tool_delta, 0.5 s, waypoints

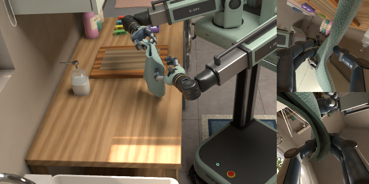R -22 775 1277, 38 -5 -92, 83 -43 36, 2, tips 0 -13 146, 12 7 148, -12 6 147. L 27 853 1223, -37 17 91, -83 38 -41, 41, tips 0 30 146, 12 -27 147, -12 -28 147. Camera 1051, -6 62 78, 100 9 0

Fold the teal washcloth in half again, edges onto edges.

R495504504500500496498t500511495i500490496m500492497 L502502508500500499510t500504500i500494499m500495500
